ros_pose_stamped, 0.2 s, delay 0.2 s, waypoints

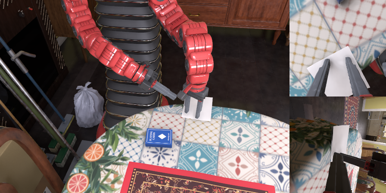R 370 296 49, 12 86 -50, 6 49 87, 0. L 411 376 13, -1 0 -100, -45 -89 0, 35. Camera 1046 355 717, -69 -18 -70, -20 98 -5
right_pose: {position: {x: 0.3702, y: 0.2957, z: 0.0489}, orientation: {x: 0.057, y: 0.864, z: 0.499, w: 0.035}}
right_gripper: {position: 0.0000}
left_pose: {position: {x: 0.4106, y: 0.3762, z: 0.0131}, orientation: {x: 0.973, y: -0.229, z: -0.003, w: 0.001}}
left_gripper: {position: 0.0354}

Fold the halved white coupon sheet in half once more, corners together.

right_pose: {position: {x: 0.3898, y: 0.2997, z: 0.0489}, orientation: {x: 0.058, y: 0.864, z: 0.499, w: 0.034}}
left_pose: {position: {x: 0.4107, y: 0.3761, z: 0.0071}, orientation: {x: 0.973, y: -0.229, z: -0.002, w: 0.004}}
left_gripper: {position: 0.0359}
